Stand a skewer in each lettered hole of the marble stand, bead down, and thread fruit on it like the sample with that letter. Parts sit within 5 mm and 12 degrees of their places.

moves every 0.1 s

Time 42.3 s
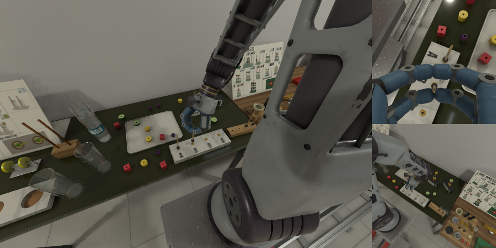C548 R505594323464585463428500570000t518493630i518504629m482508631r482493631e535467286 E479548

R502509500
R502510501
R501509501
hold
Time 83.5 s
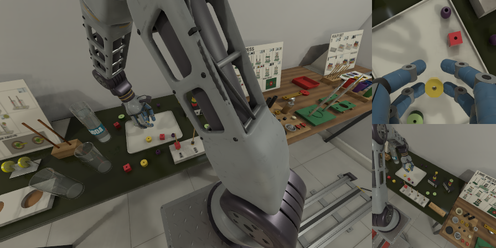C548 R456608349534594497491500400019t518482647i518517647m482519647r482480647e487488305 E479548

R529472488m500495499r500505499
R537477485500498500500
R543480482
R547481480499498499500m500494499r500506499
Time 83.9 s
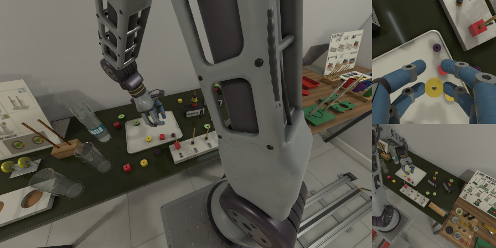C548 R470599343533594498493500400019t518482647i518517647m482519647r482481647e500477296 E479548

R549482479499498499500m500494498r500506498
R549482479
R548482478500498499500m500494498
R546484477r500507498
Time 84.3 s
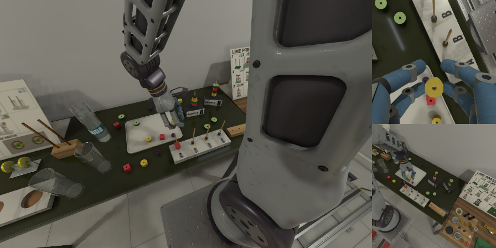C548 R491592334534594499496500400019t518482647i518517647m482519647r482481647e517469283 E479548

R541486480m500493498
R532488485500499500500
R523491490m500493497r500508497
R515495494
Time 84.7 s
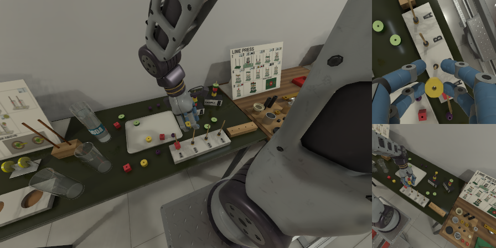C548 R506586326533594499497500400019t518482647i518517647m482519647r482481647e529465271 E479548

R508498497m500492497
hold
hold
R500500500r500508497
